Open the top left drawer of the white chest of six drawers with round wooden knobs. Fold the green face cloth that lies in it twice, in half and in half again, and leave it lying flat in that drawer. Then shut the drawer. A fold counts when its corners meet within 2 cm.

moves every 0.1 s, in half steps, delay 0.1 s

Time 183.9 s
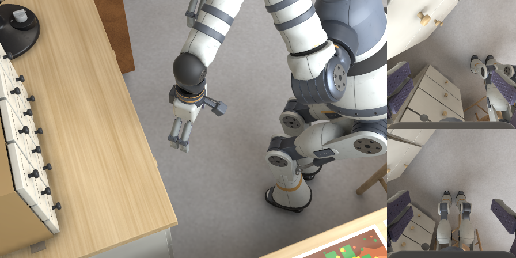C558 R511718481500600500539500592120e557657530 L503732396500600501538499593120e539640441

hold
R500494500 L500494500
R500478500500500502500e500492502 L500480500500500502500e506476492
R500460500e500480502 L500462500e512450480
R500444500502500502500e504466498 L500446500502500502500e518428466
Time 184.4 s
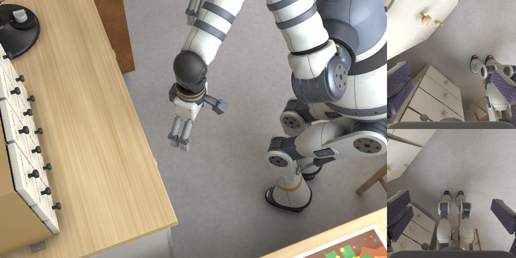C558 R511715481499600500538500592120e557656530 L503729396500600502538499593120e540638441

R502440500502500502500e506460494 L500440500e524424462
R502442498e510456492 L500442500500500502500e525424460
R502446500e512454490 L500446500500500502500e525420448
R500450500e514456488 L500452500e523422442
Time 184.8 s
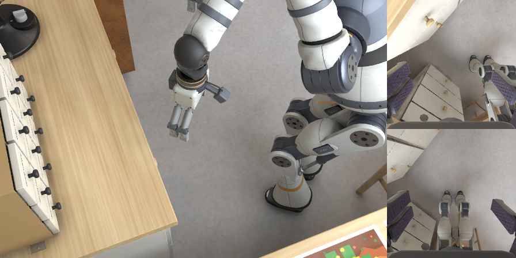C558 R511702481498600501539500592120e558648530 L503717396498600502538499593120e544623434

R500456500500500502500e514458486 L500458500e519432446
R500462500e516462484 L500460500e517440450
R500466500500500500500e516468480 L500462500e515446450
R500474500500500498500e518474476 L500470500e511452446
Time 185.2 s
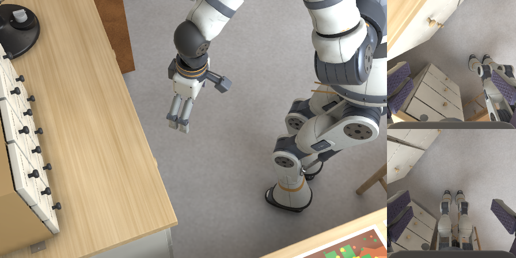C558 R511693481497600501539500592120e561639527 L503708396498600502538498593120e548609423

R498494500498500496500e514490476 L500488500498500496500e501470450
R498510502498500496500e504506488 L500504500e492488464
Le492500484
hold
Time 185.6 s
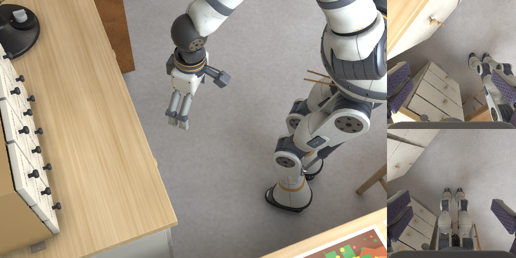C558 R511692481500600500538500592120e564636522 L503706396501600501537498593120e549602413

L500492500500500502500
hold
L500500500500500500460
R498498500 L496512504496490506460
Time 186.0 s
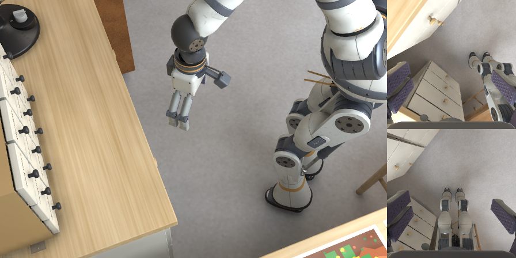C558 R511692481500600500539500592120e564637523 L503706396501600501538499593120e548602413

L494528506492478514460
L494540508488470520500
L494544508488468522460
L494542510490468524462
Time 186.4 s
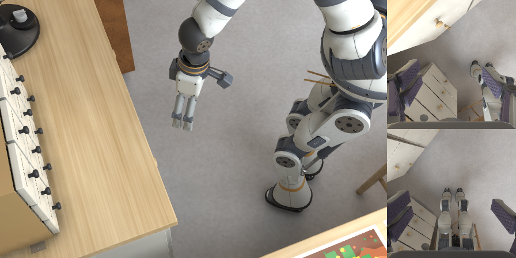C558 R511692481500600500539500592120e564637523 L502713398492599494522508597085e547604417

L494542510492468524500
L494542508492468526500
L494544508492468526500
L492544508494470526500
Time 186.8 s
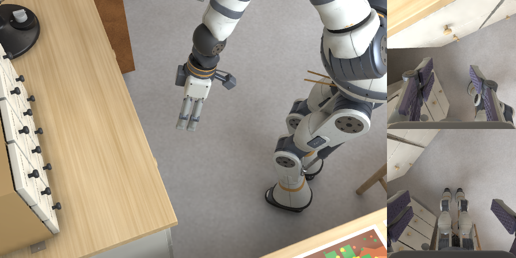C558 R511692481500600500539500592120e564637523 L500722399478596484498516599060e545608423

L492544508496470526500
L492548506498470528500
L488552506498472528500
L474568496500478524500
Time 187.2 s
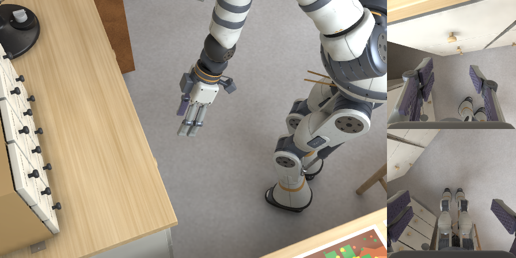C558 R511692481500600500539500592120e564637523 L499732401465590474473517595060e537614422

L460584483500484518500
L456582475
L462566478502496504500
L476538486502500502500
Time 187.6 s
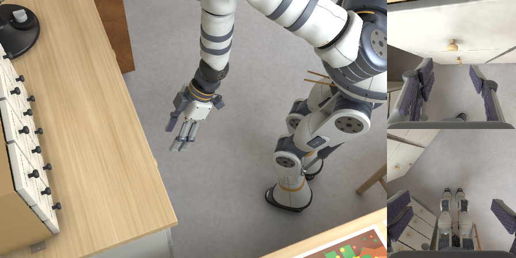C558 R511692481500600500539500592120e564637523 L491748397459586469462515591060e523629417

L490516494
hold
hold
L486522492500500500496
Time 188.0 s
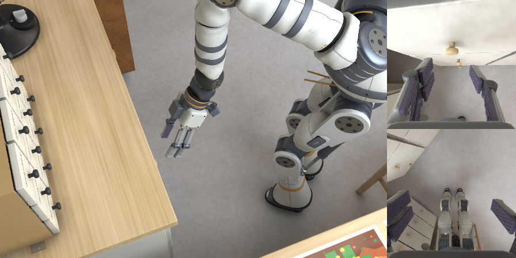C558 R511692481500600500539500592120e564637523 L489751396458586470462514592060e520635414

L472544484500500500492
L464556480
L466554480500500500490
L472544482
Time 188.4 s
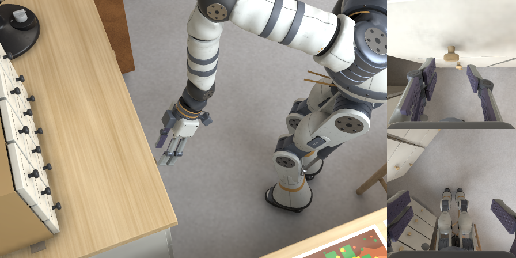C558 R511692481500600500539500592120e564637523 L484760393459586470462514591050e517642412

L478534486
L486518492
L496508498
hold
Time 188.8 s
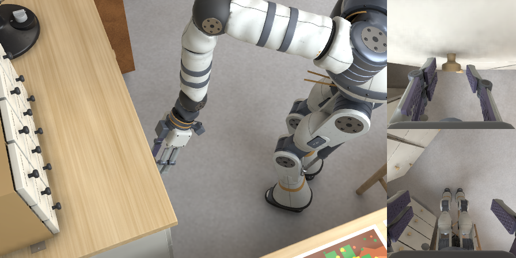C558 R511692481500600500539500592120e564637523 L480766390459586469462514591050e515650411

L500500500500502502460
L500498500500500500460
L500498500500500500460
hold
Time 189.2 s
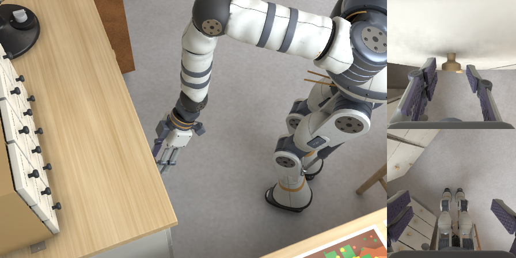C558 R511692481500600500539500592120e564637523 L480766390459586470462514591048e515650411

L500500500500500500460
L498502500500500500490
L498502500500500500490
L498502500500500500490
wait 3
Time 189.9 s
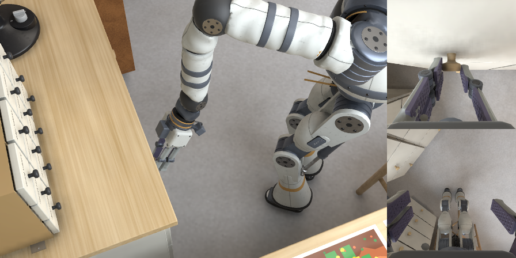C558 R511692481500600500539500592120e564637523 L480766390458586469462514591029e515650411

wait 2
L516500508
L536500516
L556500525
L566500529
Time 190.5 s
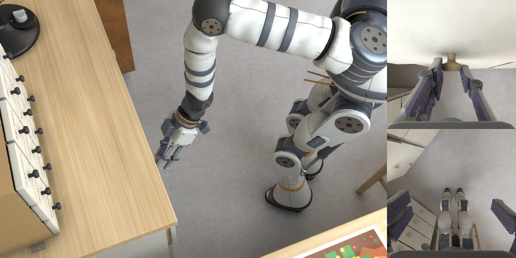C558 R510692481500600500539500592120e564637523 L485766392458585469462514591029e515649411

L578500533
L588500537
L594500539e502510520
L595500541e504516526
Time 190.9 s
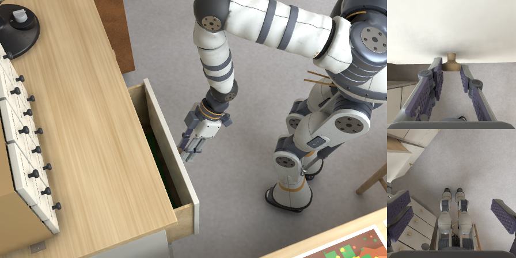C558 R510692481500600500539500592120e564637523 L501766399457585469462514591029e515650414

L594500539e506520534
L594500539e509524542
L594500539e511530548
L594500539e515534552
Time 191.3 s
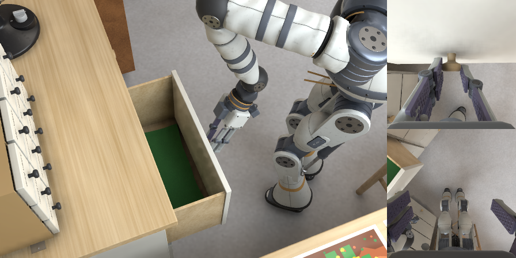C558 R511692481500600500539500592120e564637523 L519766406457585469461514591029e516654420

L588500537e519534550
L582500535
L570500529
L558500525
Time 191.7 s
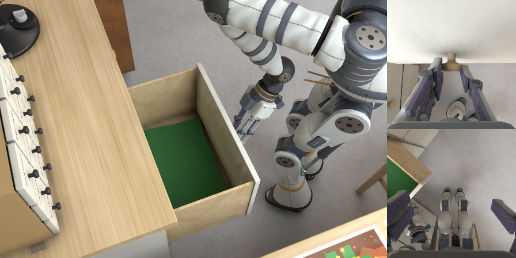C558 R511692481500600500539500592120e564637523 L536766413458585469461514591029e520662431

L542500519
L530500514
L516500508
hold
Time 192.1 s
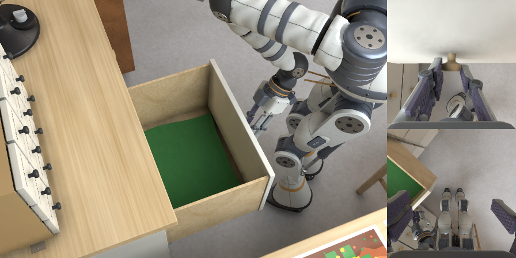C558 R511692481500600500539500592120e564637523 L544766416458585469461514591029e523666436

hold
hold
L502502502500502498526
hold
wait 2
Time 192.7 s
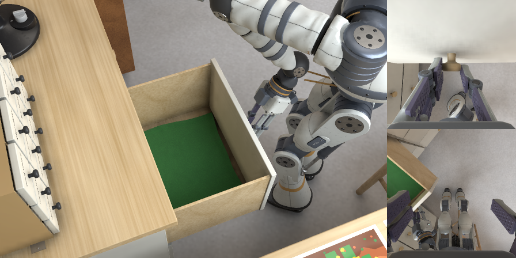C558 R511692481500600500539500592120e564637523 L544766417458586469461514591029e523666437

L498498500500502500500
hold
L500488502502500492504
L500466508504496478500
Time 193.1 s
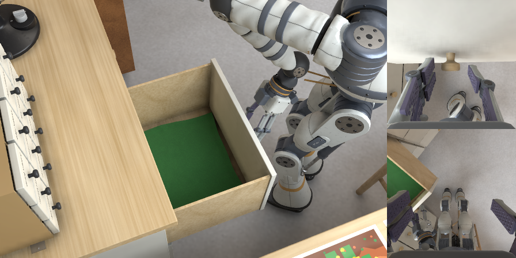C558 R511692481500600500539500592120e564637523 L544766417458586470462514592055e523666437

L500450518506490470500
L500444530508484468500
L498446538508478470500
L497448542508474474500
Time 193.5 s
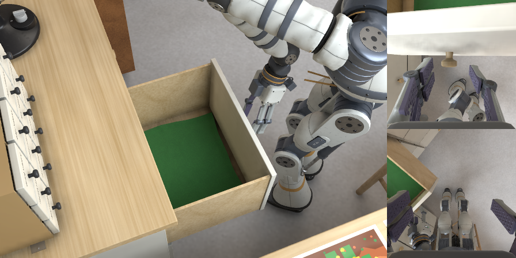C558 R511692481500600500539500592120e564637523 L544757420476593471460517590059e520649427

L495446542508470476503
L496444538508468476500
L496440532510468478508
L494438524512468480500
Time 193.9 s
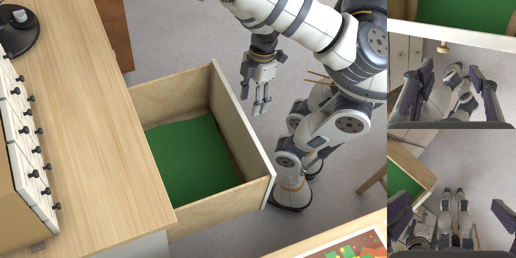C558 R511692481500600500539500592120e564637523 L544746428498597474446520581059e521633416

L490434514514468482509
L484432502516466484500
L474438490514466488511
L462448478512464490500
